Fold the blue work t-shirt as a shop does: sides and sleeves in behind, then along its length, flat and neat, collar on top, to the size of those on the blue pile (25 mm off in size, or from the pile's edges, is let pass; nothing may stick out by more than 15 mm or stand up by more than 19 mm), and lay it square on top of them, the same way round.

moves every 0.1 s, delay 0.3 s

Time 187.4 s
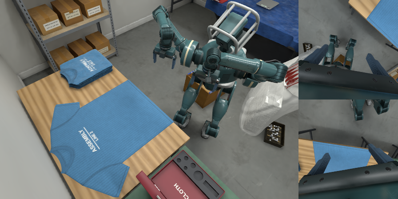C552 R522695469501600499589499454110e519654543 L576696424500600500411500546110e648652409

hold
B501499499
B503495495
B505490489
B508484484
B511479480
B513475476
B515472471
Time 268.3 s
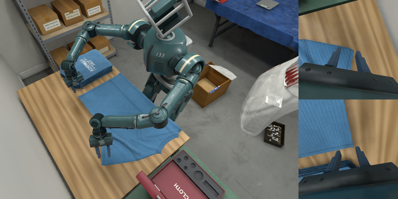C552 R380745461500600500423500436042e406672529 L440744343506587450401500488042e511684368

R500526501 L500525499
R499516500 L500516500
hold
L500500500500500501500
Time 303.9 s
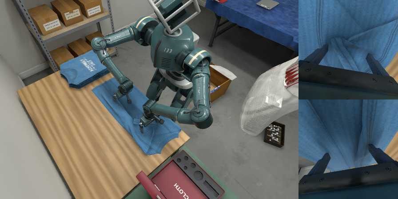C552 R450760460470588536423500436110e425675492 L502761399500600500423500436110e557673362

R500502500 L500502500
R500502500 L500502500
L500502500
R501502500 L500502500
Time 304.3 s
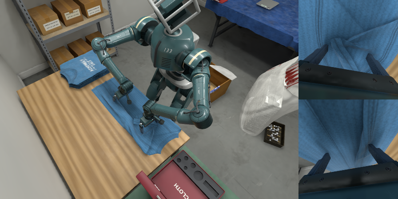C552 R450761460470588536423500436110e425676492 L502762399500600500423500436110e557673362

L500503500
R500502500
hold
hold
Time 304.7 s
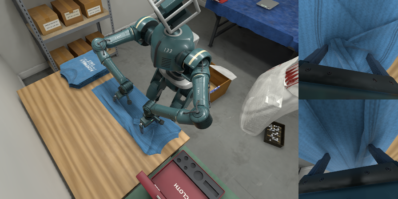C552 R451762460470588536423500436110e425676491 L502762399500600500423500436110e557674362

hold
R497500498500499500500 L499501499501500500500
R492501495500497500500 L498501498501498501500
R489502492500496500500 L497502498501497501500
R488502490500496500500 L496502497501496500500
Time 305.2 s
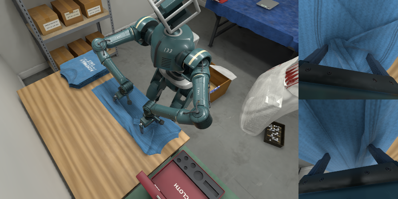C552 R451762460470588536423500436110e425677491 L502762399500600499423500436110e557674362

R489501490500496500500 L496501497500496500500
R489501490500497501500 L496501497500496500500
R489501490500497501500 L496502497500496500500
R489501490500496500500 L496502497500496499500
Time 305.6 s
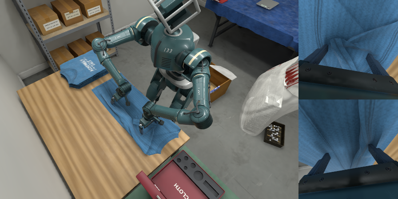C552 R446762457468588534427500432110e425676491 L501762398499600501426500432110e557674362

R489501490500496500500 L496501498500495499500
R489502490499496500500 L496502498500495500500
R490502490499496500500 L497502498500496500500
R490502491500496500500 L497502498500496500500
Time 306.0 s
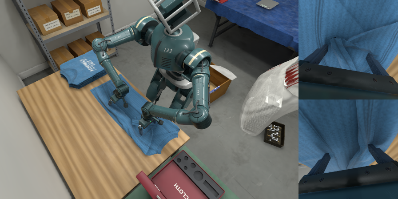C552 R441763453466588533431500428110e425676490 L499762397500600500430500428110e556675362

R492502493500496500500 L498502498501497500500
hold
R498502499 L499502499500499500500
hold
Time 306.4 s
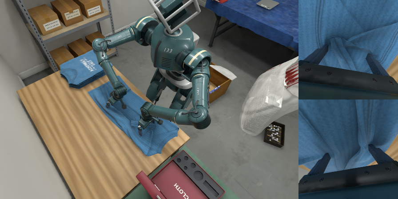C552 R437763449464588531435501424110e426676489 L498763397499600500434500425110e556675362

hold
hold
R499492500 L500492499
R499481500 L500481499
R500467500 L500467500
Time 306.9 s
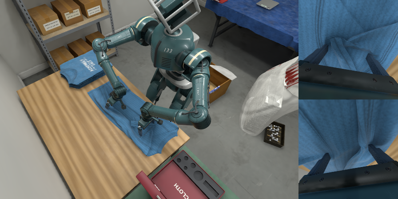C552 R437763448464588531436500423110e426676489 L498763397499600500435500424110e556675362

R501460503499501500460 L500459500500500500460
R498464513496504497460 L500464498500502499460
R496474524492507493460 L500473497500504499460e505484500
R494479529491508491460 L500478496500504499460
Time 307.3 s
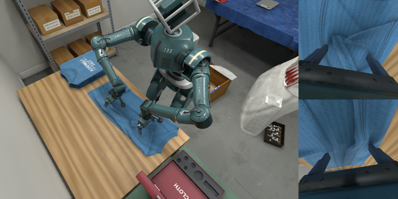C552 R436755448464588530436500423110e425671491 L498755397499600501435500424110e558671362

R495479529490508491462 L500479496500504500462
R495479529490508492500 L500479496500504500500
R495478529491508492500 L500478496500504499500
R494479529491508491500 L500478496500505499500
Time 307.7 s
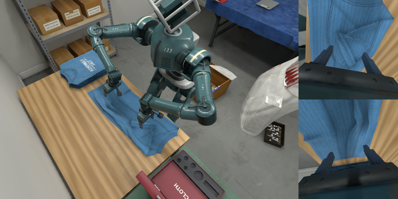C552 R435742457474594524430498429079e419663507 L498741395500600501432500427079e561665362

R494479528491508491500 L500478495499505500500
R495478528491508491500 L500478495499504500500
R495479526491508492500 L500480496500504499500
R497487516494505495500 L500487498
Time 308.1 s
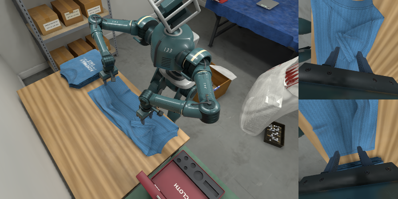C552 R433732469488599511421497439050e417660533 L498732394500600501427501431050e563661362

R499496506
hold
hold
hold
